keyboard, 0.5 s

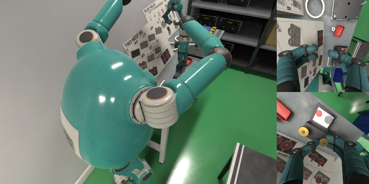R 216 636 877, -1 100 0, 6 0 -100, 15, tips 0 -16 145, 12 16 146, -12 16 146. L 192 508 1097, -1 100 -1, 85 0 -52, 22, tips 0 20 129, 12 -19 130, -12 -19 130. Base. Camera 1619, -3 70 71, 100 4 0

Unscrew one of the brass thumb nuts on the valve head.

R> d1 r7 s1 e28 z8 thumb 0 -22 8 index 0 20 6 middle 0 20 6
